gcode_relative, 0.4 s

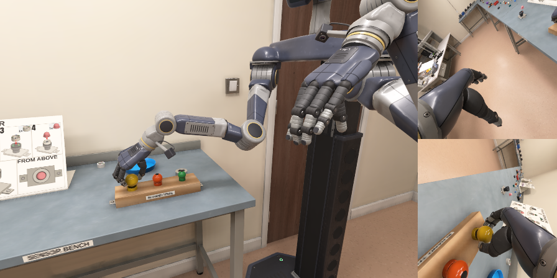R 664 -171 77, 5 -42 -91, 99 17 -3, 38, tips 16 19 124, 24 72 125, 6 72 126, -10 43 56, -22 42 51. L 395 337 333, 0 0 -100, -100 0 0, 96, tips 15 12 123, 21 -106 124, 4 -106 125, -13 -107 122, -28 -104 102. Base. Camera 737 610 439, -41 -86 -29, -90 43 -2

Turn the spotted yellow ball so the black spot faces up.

T1 G91 G1 X-0.4 Y1.1 Z-2.3 A-11.3 B-1.6 C2.8 S22.9
